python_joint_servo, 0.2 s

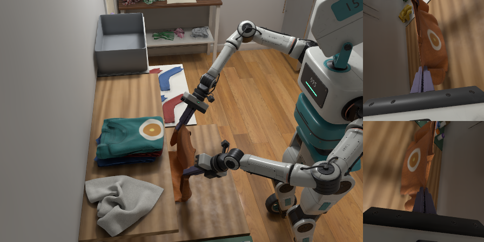R joints 105 30 -135 82 -86 10 -44, 677 -128 941, 59 42 -69, 76 0 65, 3. L joints 82 41 -96 80 -99 32 124, 683 147 943, 58 -42 -69, -76 0 -64, 3. Torso joints 399. Base. Camera 837 1024 2006, -11 -74 -66, -99 15 0
right.servo_j([1.837, 0.526, -2.363, 1.434, -1.496, 0.179, -0.763])
right.gripper.move(0.003)
left.servo_j([1.430, 0.715, -1.672, 1.398, -1.733, 0.559, 2.156])
left.gripper.move(0.003)
torso.move(0.399)
base.move(0.000, 0.000, 0.000)

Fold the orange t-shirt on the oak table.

right.servo_j([1.790, 0.540, -2.360, 1.461, -1.859, 0.155, -0.435])
right.gripper.move(0.000)
left.servo_j([1.391, 0.733, -1.693, 1.435, -1.829, 0.501, 2.229])
left.gripper.move(0.000)
torso.move(0.400)
